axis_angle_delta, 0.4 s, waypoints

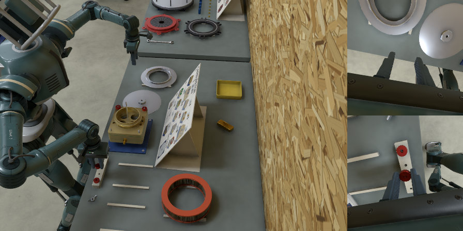R 329 -267 895, 0 0 -100, -100 -2 0, 24. L 372 361 982, 0 0 -100, 0 -100 0, 43. Base. Camera 743 -1135 2019, -8 72 -68, 99 10 -1

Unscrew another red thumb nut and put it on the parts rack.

right position: -0.2 0.0 -2.8; rotation: -0.38 0.10 -0.92 0.1; gripper: 0.0
left position: 0.1 0.0 0.0
base: -0.1 0.0 0.0
